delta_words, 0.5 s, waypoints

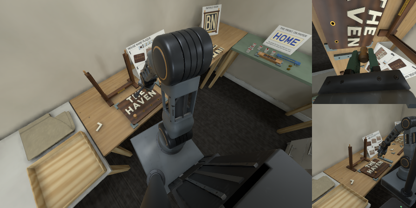R -71 572 463, -16 91 37, -88 -31 37, 24. Base. Head -31 60. Camera 1497, 0 87 50, 100 0 0

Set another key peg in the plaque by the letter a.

R left 24 down 63 near 98 tipnear 9 ccw 37 tipright 14 close 24 B500500500
